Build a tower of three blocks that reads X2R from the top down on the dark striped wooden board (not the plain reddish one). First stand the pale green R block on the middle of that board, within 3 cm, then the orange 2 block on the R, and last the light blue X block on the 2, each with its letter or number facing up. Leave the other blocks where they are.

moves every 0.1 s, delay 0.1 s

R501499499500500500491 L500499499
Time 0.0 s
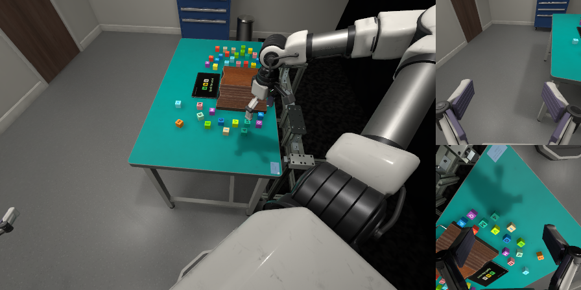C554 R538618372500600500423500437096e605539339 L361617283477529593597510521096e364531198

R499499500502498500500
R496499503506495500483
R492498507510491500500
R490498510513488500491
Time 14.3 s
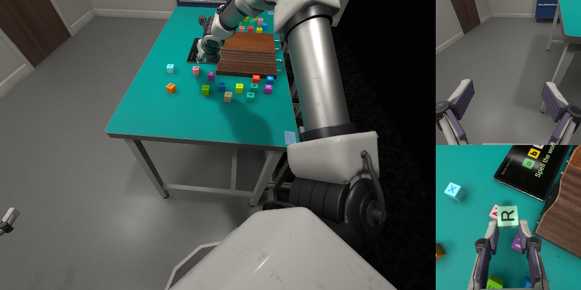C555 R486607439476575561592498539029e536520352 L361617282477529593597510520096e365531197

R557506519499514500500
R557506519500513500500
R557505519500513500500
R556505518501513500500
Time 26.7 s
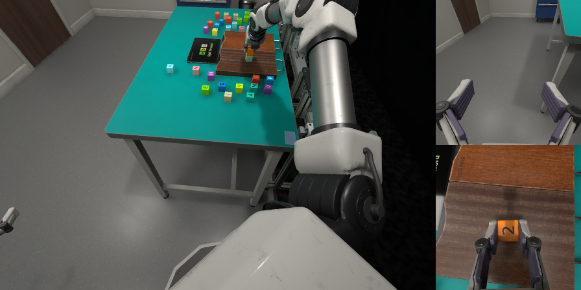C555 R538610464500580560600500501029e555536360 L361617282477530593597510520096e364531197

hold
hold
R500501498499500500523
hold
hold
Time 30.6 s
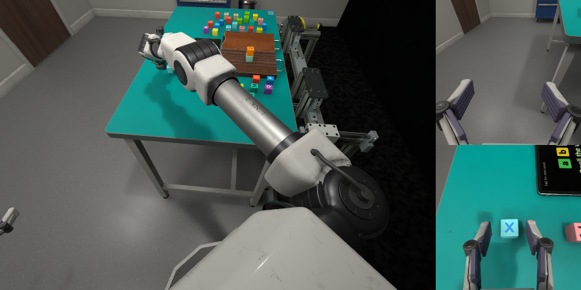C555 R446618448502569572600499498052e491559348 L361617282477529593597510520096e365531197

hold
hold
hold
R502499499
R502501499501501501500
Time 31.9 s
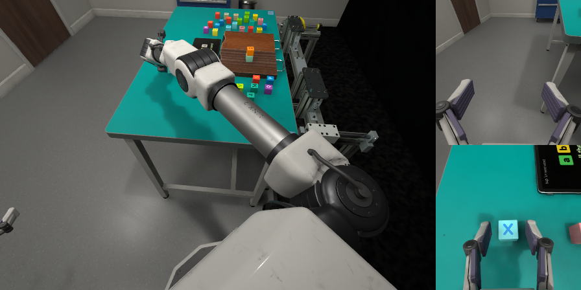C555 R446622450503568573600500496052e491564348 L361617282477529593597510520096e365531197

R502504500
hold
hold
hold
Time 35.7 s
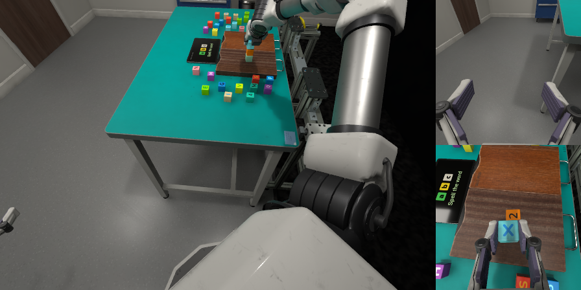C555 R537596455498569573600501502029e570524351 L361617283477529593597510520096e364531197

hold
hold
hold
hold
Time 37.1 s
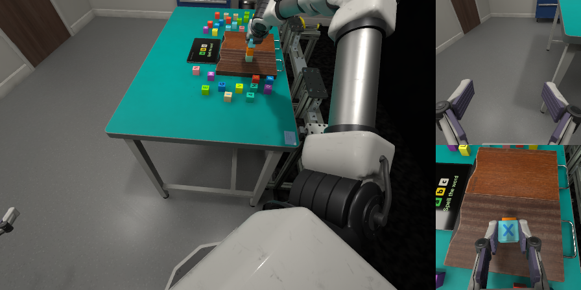C555 R538597460499569573600500501029e566527354 L361617283477530593597510521096e364531197

R501509507
R501508503500500500500
R500506500
R500503499
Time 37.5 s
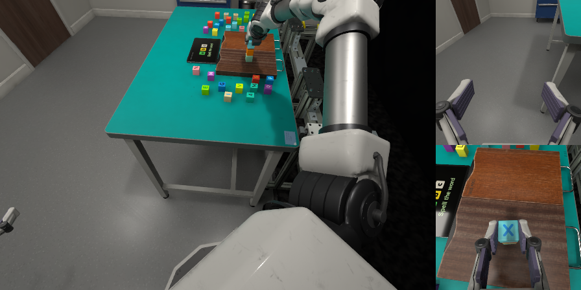C555 R538601464499568573600500501029e562530356 L361617283477530593597510520096e364531197

hold
hold
hold
R500500498500500500523
hold
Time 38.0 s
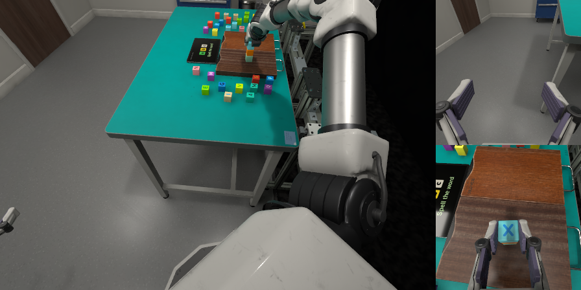C555 R538602464499568573600500501029e561531357 L361617283477529593597510520096e364531198

hold
hold
R501491495
R501479491
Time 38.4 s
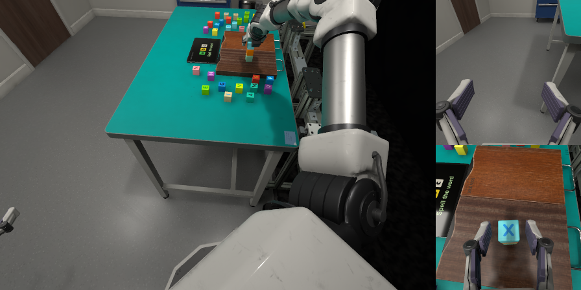C555 R538602464499568573600500501052e561531357 L361617283477530593597510520096e364531197

R501465483501500500500
R500457475
R500455467
R500458461
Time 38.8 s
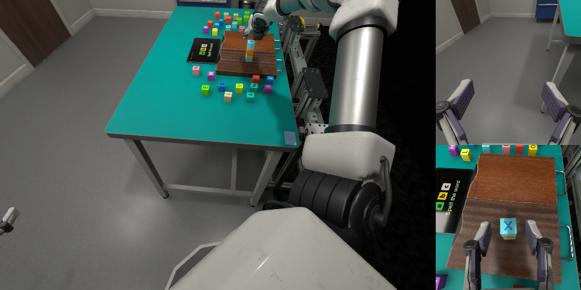C555 R538591459499567574600500502052e568524351 L361617283477529593597510520096e364531197

R501467462499501500500
R501475468
R501485479
R500493490
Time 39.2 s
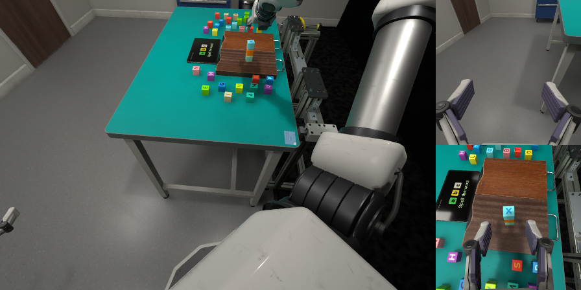C554 R538578445499567574600500501052e579516342 L361617283477529593597510520096e364531198

hold
R500500499499500500500
hold
hold
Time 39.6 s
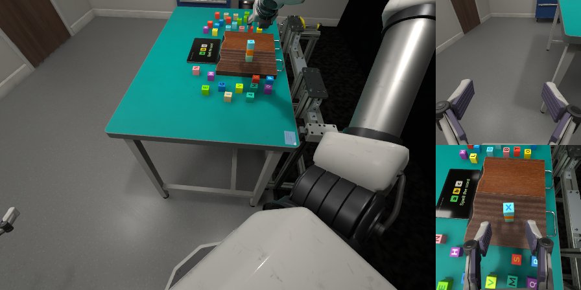C555 R538576443499568573600500501052e581515341 L361617283477530593597510520096e364531198

hold
hold
hold
hold
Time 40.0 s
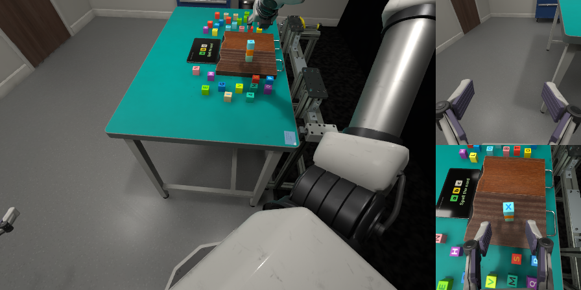C555 R538576443499568573600500501052e581515341 L361617283477530593597510520096e364531198

hold
hold
hold
hold
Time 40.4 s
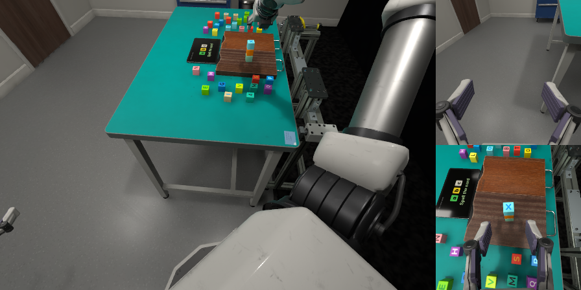C555 R538576443499568573600500501052e581515341 L361617283477530593597510520096e364531198

done
